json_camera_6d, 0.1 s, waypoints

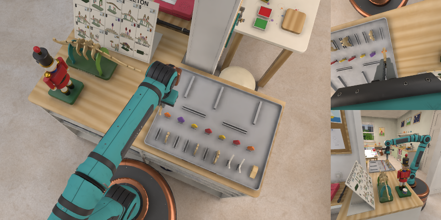R -13 -24 1014, 0 35 94, -92 -37 14, 5. Base. Camera 1146, 1 -34 -94
{"arm": {"position": [-0.013, -0.024, 1.014], "rotation": [-0.392, 0.862, -0.321, -0.920, -0.368, 0.136], "gripper": 0.005}, "base": [0.000, 0.000, 0.000]}

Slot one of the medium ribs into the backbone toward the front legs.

{"arm": {"position": [-0.069, -0.093, 1.013], "rotation": [-0.381, 0.866, -0.323, -0.924, -0.362, 0.121], "gripper": 0.000}, "base": [0.000, 0.000, 0.000]}
